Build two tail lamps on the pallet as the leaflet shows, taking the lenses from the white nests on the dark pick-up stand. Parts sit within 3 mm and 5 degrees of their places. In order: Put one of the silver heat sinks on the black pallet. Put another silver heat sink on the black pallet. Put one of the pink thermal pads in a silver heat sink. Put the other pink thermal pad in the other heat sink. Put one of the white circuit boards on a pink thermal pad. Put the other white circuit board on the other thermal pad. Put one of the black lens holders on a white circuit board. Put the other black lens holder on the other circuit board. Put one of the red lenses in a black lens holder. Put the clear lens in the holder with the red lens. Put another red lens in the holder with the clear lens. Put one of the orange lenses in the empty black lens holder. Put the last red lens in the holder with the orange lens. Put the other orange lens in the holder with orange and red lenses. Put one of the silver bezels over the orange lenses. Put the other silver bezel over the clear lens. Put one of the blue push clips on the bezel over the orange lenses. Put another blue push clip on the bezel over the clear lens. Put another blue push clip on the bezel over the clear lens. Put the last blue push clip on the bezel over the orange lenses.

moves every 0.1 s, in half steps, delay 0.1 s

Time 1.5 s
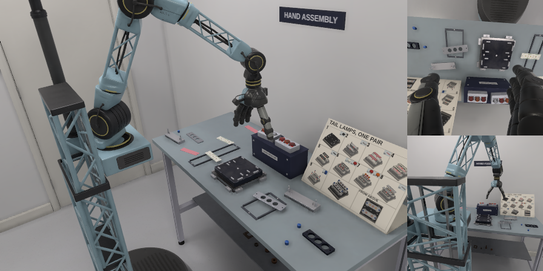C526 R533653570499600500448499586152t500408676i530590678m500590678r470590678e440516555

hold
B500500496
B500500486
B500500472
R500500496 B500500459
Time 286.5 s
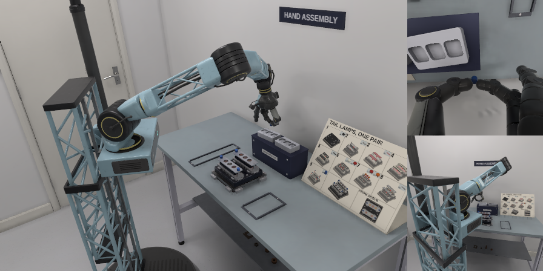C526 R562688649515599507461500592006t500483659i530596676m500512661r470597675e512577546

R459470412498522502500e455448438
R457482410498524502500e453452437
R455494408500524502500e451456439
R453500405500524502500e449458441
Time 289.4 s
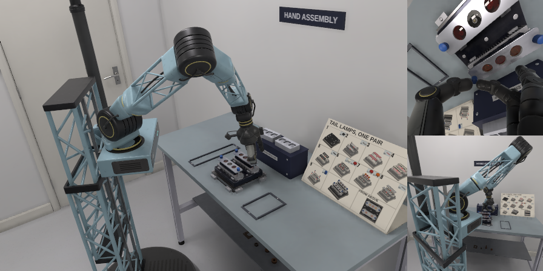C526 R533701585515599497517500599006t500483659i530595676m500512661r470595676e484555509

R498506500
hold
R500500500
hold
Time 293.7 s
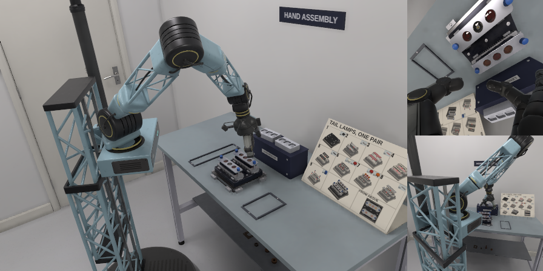C526 R530689584516599497517500599045t500465659i530624657m500533660r470624657e473545507

R455430476e415450484
R459442478e425462486
R473458485e446476489
R485474489e468488492
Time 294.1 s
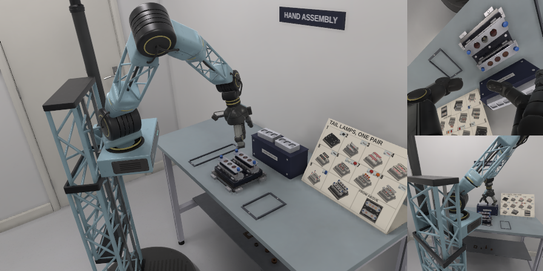C526 R520671578516599497517500599047t500464658i530624657m500534660r470624657e454534503

R494490494
hold
hold
R500500500
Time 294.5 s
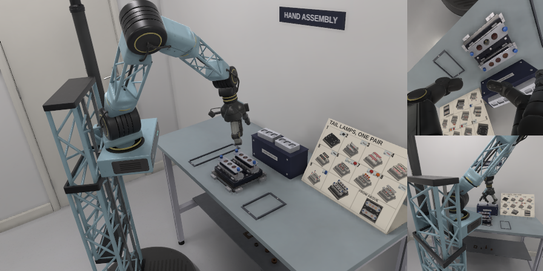C526 R518668576515599497517500599047t500464658i530624657m500534660r470624657e450533502

hold
hold
hold
hold
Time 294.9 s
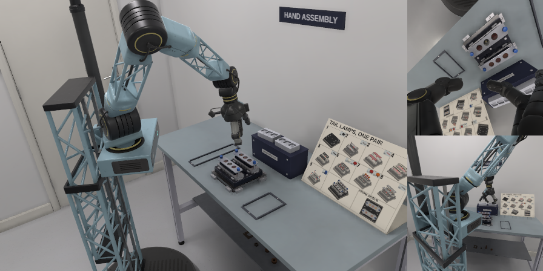C526 R518668576515599497517500599047t500464658i530624657m500534660r470624657e450533502

hold
hold
hold
hold
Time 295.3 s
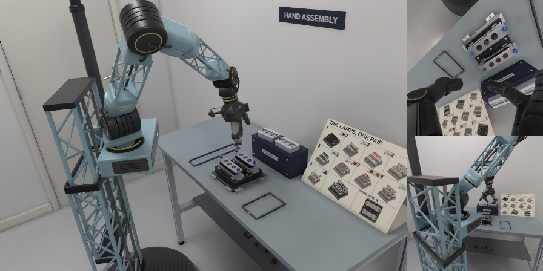C526 R518668576515599497517500599047t500464658i530624657m500534660r470624657e450533502

done
